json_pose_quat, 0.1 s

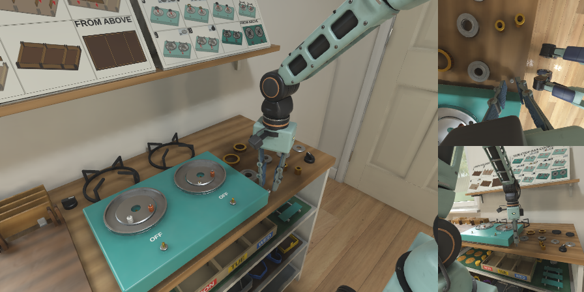R 430 -21 830, 0 0 -100, -92 -38 0, 26. Base. Camera 101 426 1291, 66 -53 -53, -64 -77 -2
{"arm": {"position": [0.430, -0.021, 0.830], "rotation": [0.001, 0.831, -0.556, 0.000], "gripper": 0.026}, "base": [0.000, 0.000, 0.000]}

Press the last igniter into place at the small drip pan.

{"arm": {"rotation": [0.001, 0.832, -0.555, 0.001]}}
